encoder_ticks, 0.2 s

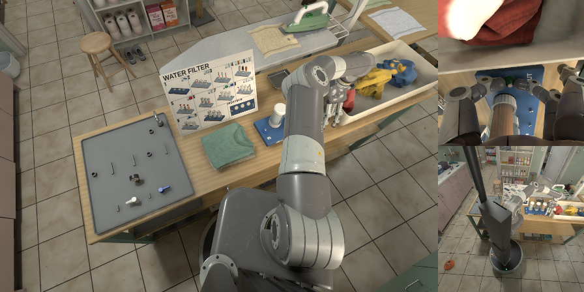R joints -7 85 -62 59 44 91 80, 711 -198 36, -8 10 -99, -89 -45 2, 16, tips 0 -23 158, 30 100 173, 0 16 160, -30 100 174. Torso joints 901. Base. Head 12 64. Camera 1 169 888, 43 9 -90, 21 -98 0
1963,3017,1347,2715,2550,3080,2961,16,0,-23,158,30,100,173,0,16,160,-30,100,174,901,0,0,2048,2184,2777

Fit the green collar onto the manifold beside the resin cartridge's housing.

1962,3017,1347,2715,2550,3080,2961,1,0,-20,156,30,100,174,0,11,158,-30,100,174,901,0,0,2048,2183,2777
